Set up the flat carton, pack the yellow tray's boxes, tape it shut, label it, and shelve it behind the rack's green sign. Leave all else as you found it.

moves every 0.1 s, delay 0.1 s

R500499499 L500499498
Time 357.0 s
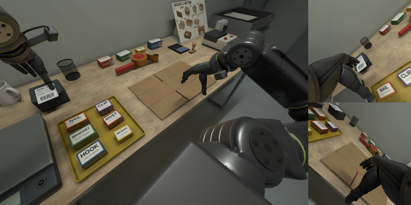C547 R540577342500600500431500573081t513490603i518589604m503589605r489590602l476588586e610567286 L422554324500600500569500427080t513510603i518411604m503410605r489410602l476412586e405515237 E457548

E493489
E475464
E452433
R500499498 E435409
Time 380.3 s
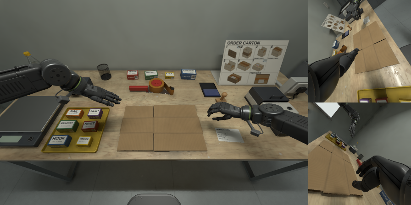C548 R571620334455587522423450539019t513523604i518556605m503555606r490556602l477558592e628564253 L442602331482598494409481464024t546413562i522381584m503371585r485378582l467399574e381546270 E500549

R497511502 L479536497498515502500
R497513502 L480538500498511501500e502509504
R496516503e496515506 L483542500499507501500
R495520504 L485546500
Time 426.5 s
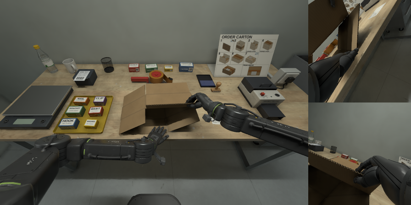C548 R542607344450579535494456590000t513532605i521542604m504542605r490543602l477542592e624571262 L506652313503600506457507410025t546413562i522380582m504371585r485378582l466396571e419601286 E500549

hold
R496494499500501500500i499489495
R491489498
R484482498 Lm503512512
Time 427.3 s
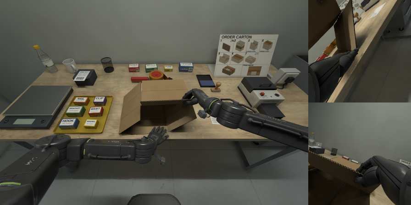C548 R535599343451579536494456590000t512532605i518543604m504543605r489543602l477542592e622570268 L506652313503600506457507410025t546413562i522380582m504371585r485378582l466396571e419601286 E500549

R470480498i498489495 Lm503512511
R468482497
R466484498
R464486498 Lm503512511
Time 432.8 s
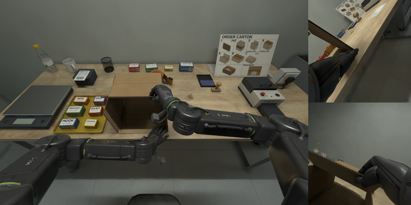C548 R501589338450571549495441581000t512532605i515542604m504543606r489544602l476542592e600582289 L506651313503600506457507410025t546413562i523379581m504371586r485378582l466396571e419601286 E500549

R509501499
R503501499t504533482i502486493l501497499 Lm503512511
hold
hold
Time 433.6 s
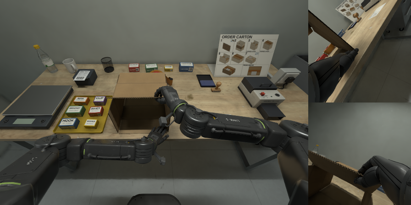C548 R504590338449569551495438578001t512530605i515543604m504544606r489544603l477543592e603582287 L506651313503600506457507410025t546413562i523379581m504371586r485378582l466396571e419601286 E500549

Rt500499500i499502500m500503500r500503500l500503500
Rt500499499i500503500m500503500r500504500l500504500
Rt500493499i500510501m500506499r501507499l500513500 Lm503511510
Rt501486499i501513501m500516501r500515500l500516500 Lm503510510
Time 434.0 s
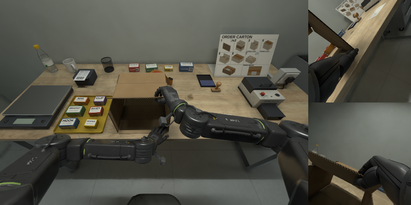C548 R504590338449569551495438578007t512528605i515547604m504548606r489548602l477548592e603582287 L506651313503600506457507410025t546413562i523379581m504371586r485378582l466396571e419601286 E500549

Rt501483499i500516501m500520500r500518500l499516500
Rt501484500i501516501m500514500l500514500 Lm503511510
Rt500491500i502513500m500511499r500510500l501511499 Lm503510510
Rr500507500
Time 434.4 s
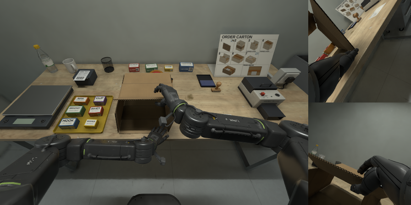C548 R504590338449569551495438578044t513510604i516566605m504566606r489566602l477567592e603582287 L506651313503600506457507410025t546413562i523379581m504371586r485378582l466396571e419601286 E500549

Ri502504500l500505499 Lm503511510
Rr500502500 Lm503511510
hold
hold
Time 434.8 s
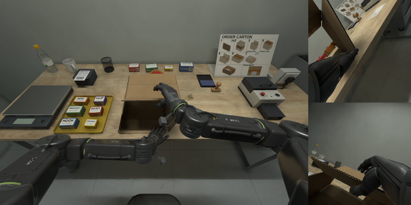C548 R504590338449569551495438578049t512509604i518570605m504570605r489570602l477572591e603582287 L506651313503600506457507410025t546413562i523379581m504371585r485378582l466396571e419601286 E500549

hold
hold
hold
hold
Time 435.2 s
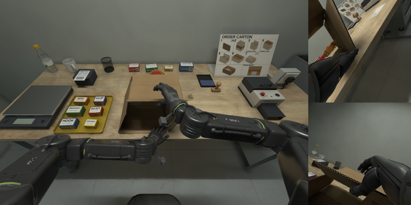C548 R504590338449569551495438578049t512509604i518570605m504570605r489570602l477572591e603582287 L506651313503600506457507410025t546413562i523379581m504371585r485378582l466396571e419601286 E500549

R501500500
hold
hold
hold
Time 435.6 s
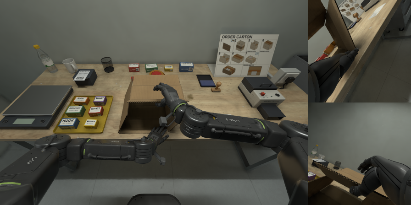C548 R504590338449569551495438578049t512509604i518570605m504570605r489570602l477572591e603582287 L506651313503600506457507410025t546413562i523379581m504371585r485378582l466396571e419601286 E500549

Lm503511511
Le502507493
Le503519480
L501504498e505530467
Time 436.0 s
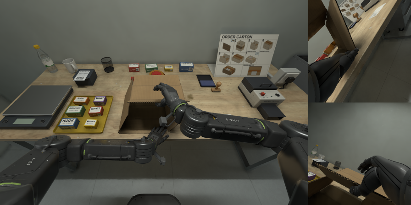C548 R504590338449569551495438578049t512509604i518570605m504570605r489570602l477572591e603582287 L507652313503600506457507410025t546413562i523379581m504371586r485378582l466396571e419603283 E500549

R501500499 Le508535459
Le512536455
Le517535453
L500504498e520531454
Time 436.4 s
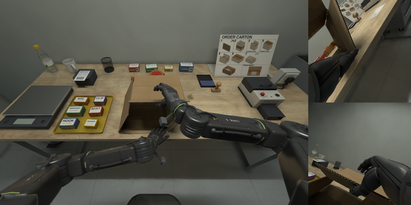C548 R505590338449569551495438578049t512509604i518570605m504570605r489570602l477572591e603583287 L507651313504600506457507410025t546413562i523379581m503371586r485378582l466396571e422615269 E500549

R500500499503501500500 L499503498m504510510e517521467
R501500497507501500500 L499502498m505510510
R502502494513502500500e500511493 L500499498m505510509
R503502491517502501500 L500497497
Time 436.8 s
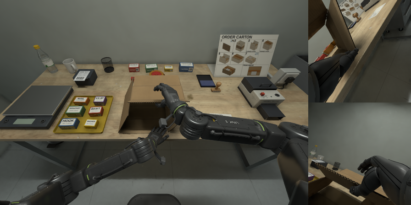C548 R505590338450566556496433574049t512509604i518570605m504570605r489570602l477572591e603584286 L506651313503600505457506410024t546413562i523379581m504372586r485378582l466396571e426620260 E500549

R503503489520503501500 L501495497m504510509
R503505487521503501500 L500494496
R504505486521503501500 L500493496m502507506
R504506485521503500500 L500492494m501506505
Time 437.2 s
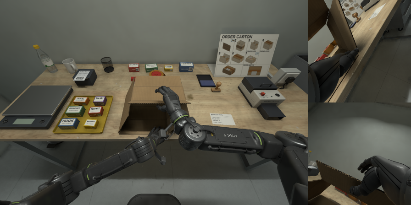C548 R506591335452551571499418557049t512509604i518570605m504570605r489570602l477572591e603591280 L506649312503600504456505410022t546413562i523379581m507377592r485378582l466396571e426620261 E500549

R505508484520502497500e502512485 L499491491m500504503
R505510482519501494500 L498491486
R507512480519501491500 L497491480m497493493e499504486
R509514479518501490500 L496491477500501500500m497491492e516518454
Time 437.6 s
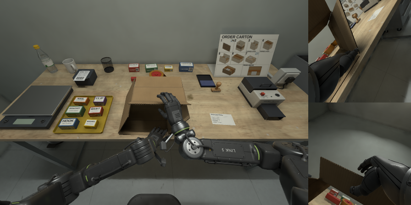C548 R508594330455536582495408538049t512509604i518570605m504570605r489570602l477572591e604594275 L506647308502600503456504410020t546413562i523379581m506380594r485378582l466396571e425620259 E500549

R510514480517501489500 L495490479501502501500m497491492e532524432
R510514481515501489500 L492492484502502503500e541522425
R510513485512501489500 L490493489505505507500e532512444
R510512489508501489500 L489493493509508510500e516505468
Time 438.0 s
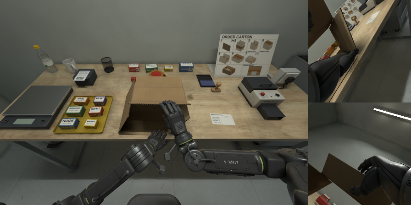C548 R512598324460526588483404521049t512509604i518570605m504570605r489570602l477572591e607595271 L504643303500600505453505412025t546413562i523379581m504371586r485378582l466396571e435627239 E500549

R510511492506501489500 L489492496511511512500e504501483
R510511492505502489500 L489492497512511513500e498500488
R510511491504502488500 L488492498512512513500e498499487
R510512491504502488500 L488492498512512513500e497499487
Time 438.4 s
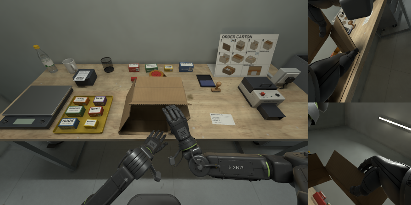C548 R516602321465525590472405515049t512509604i518570605m504570605r489570602l477572591e610593268 L500641302488598519442508419025t546413562i523379581m504371586r485378582l466396571e436627233 E500549

R509511492504502488500 L487492500512512512500e496498486
R509512494505502489500 L487492501512512512500e495498487
R508511496505502489500 L486492501512512512500e494498486
R508511497505502489500 L486491500512512513500e493497487
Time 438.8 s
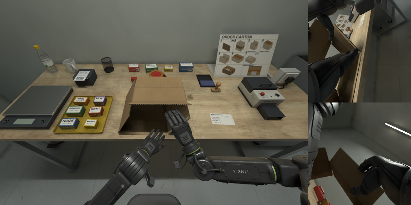C548 R519605320471524592460409511049t512509604i518570605m504570605r489570602l477572591e612592266 L496638303479592534430510430025t546413562i523379581m504371586r485378582l466396571e434626229 E500549

R508511496504502488500 L485491500512512513500
R508511495504502488500 L485491500512512513500
R507512495504502488500 L484493500512512512500
R506512495505502489500 L484493500512512512500
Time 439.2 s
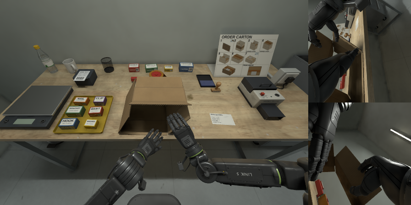C548 R522609319476523594448415508049t512509604i518570605m504570605r489570602l477572591e614590264 L491635304472582549419507441025t546413562i523379581m504371586r485378582l466396571e428625227 E500549

R506512496505502489500 L484494500512512512500
R506512496505502488500 L485494500511512512500
R506511496504502489500 L485494501511512512500
R505510496504502490500 L485495501512512513500
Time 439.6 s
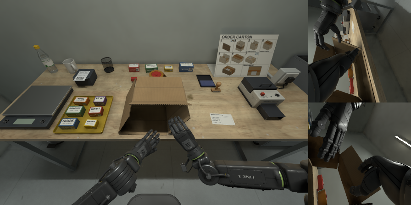C548 R524613318481521596438422505049t512509604i518570605m504570605r489570602l477572591e615590263 L486633305469571563411503454025t546413562i523379581m504371586r485378582l466396571e418621229 E500549

R504509496504502490500 L485496502512512513500
R504509496504502490500 L485496502512512512500
R504509496504502490500 L485495503512512512500
R505509496504501491500 L485495504512512512500
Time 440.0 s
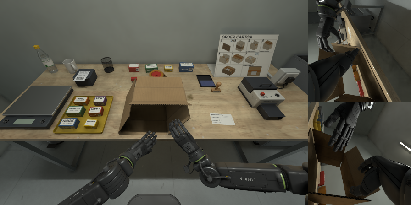C548 R526617317485518597429429503049t512509604i518570605m504570605r489570602l477572591e616590262 L481631306470557577406495466025t546413562i523379581m504371586r485378582l466396571e409616230 E500549

R505510497504501491500 L485495504512512512500
R504510498503502491500 L485495504511512513500
R504510498503502491500 L485495504511512513500
R504509498503502490500 L485496505512512512500
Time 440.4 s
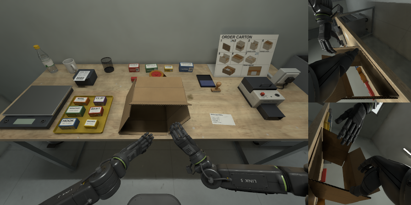C548 R528620317489516598422437501049t512509604i518570605m504570605r489570602l477572591e616590261 L477629308474542587404485478025t546413562i523379581m504371586r485378582l466396571e400610232 E500549

R504509497504501490500 L485497506512512512500
R504508497504501490500 L485497506512512512500
R503508497504502491500 L484497506512512513500
R503508497504502491500 L483497507512512513500
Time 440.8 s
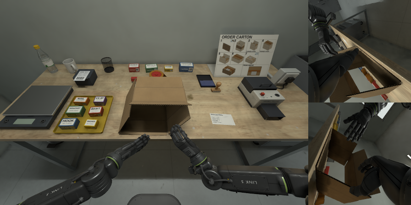C548 R529623316492512599416446500049t512509604i518570605m504570605r489570602l477572591e616590260 L472627311482526595404474489025t546413562i523379581m504371586r485378582l466396571e392603234 E500549

R503508497504502491500 L483496508512512512500
R503508497503501491500e500499502 L483496508511512512500
R502507498503501492500 L486497507510510510500
R502505498502501494500 L489498505507508508500
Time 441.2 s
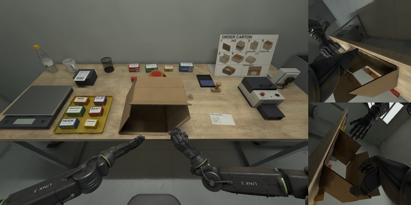C548 R530625315495509599411455499049t512509604i518570605m504570605r489570602l477572591e616590260 L467626314492512599408462498025t546413562i523379581m504371586r485378582l466396571e386594235 E500549

hold
L497499501502502502500
hold
L500500499
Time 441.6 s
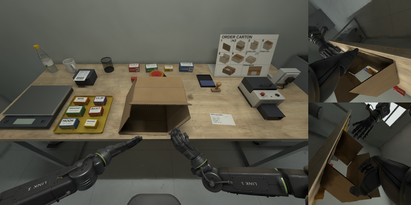C548 R531626315496508600410457499049t512509604i518570605m504570605r489570602l477572591e616590260 L465625315496508600409458500025t546413562i523379581m504371586r485378582l466396571e384592236 E500549

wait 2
Lt503502501i500502502l500499498
Lt516516510i498508509m500506505r501502501
Lt518540525i497517516m500514512r502509508l502502502
Lt501565537i496523518m500527516r503520515l505506507
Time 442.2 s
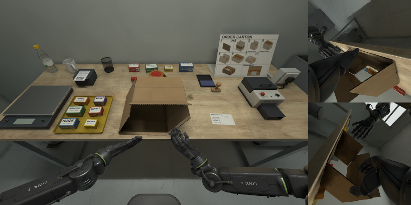C548 R531626315496508600410457500049t512509604i518570605m504570605r489570602l477572591e616590260 L465626315496508600409458500028t555419566i522383586m504374589r485379583l466397572e384592236 E500549

Lt465578534i497523515m500531514r503523516l508512511
Lt454563520i498517509m500524509r503518511l508512510
Lt462536506m500514503r502513506
Lt481518498r501509503
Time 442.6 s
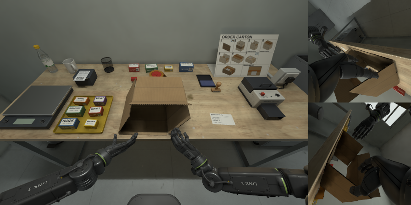C548 R531626315496508600410457500049t512509604i518570605m504570605r489570602l477572591e616590260 L465626315496508600409458500079t528499606i518408603m504406605r489403600l475409583e384592236 E500549

Lt492508498
R500501501501501500500t500503500i500499500r500498500l500498500 L499500502501501501500t494495499i500506501m500506500r500508501l501505503
R501503505503502501500t501508500i500496500m500498500 L498502506503502502500t496488500i500511501m500511500r500512500l501508505
R501505511505503503500t500503500i500499500m500499500 L497504513505503503500i500513501m500513500r500512500l501508504
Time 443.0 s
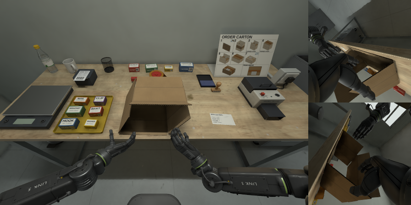C548 R531626316496508600410457500047t512510604i518569605m504570605r489569602l477571591e616591261 L465626315496508600409458500079t514506604i518414605m504413605r490413602l476414586e384592236 E500549

R502506518507505504500t500507500i500496500m500497500 L497505521507504504500t499488500i500512500m500512500r500511500l501507503
R501505522506505504500t500497500i500500499m500498500 L498504526506504504500t500495500i500512500m500512500r500512500l500508502
R500502524t500497500i500500499 L499503529504503503500t500495500i500505500m500505500r500505500
R500500526i500501500 L499501529t500496500i500505500m500505500r500505500l499504500
